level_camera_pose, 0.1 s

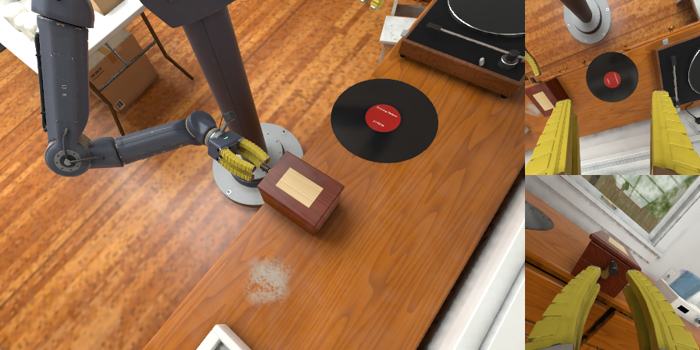R -122 725 367, 77 0 -63, -55 -50 -67, 39. L 204 427 600, 0 100 0, 80 0 60, 110. Camera 790, -14 89 43, 99 15 0
R470681342577500437445450433039 L551607400500600500580500560110

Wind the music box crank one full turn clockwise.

R473681339577500437445450433030
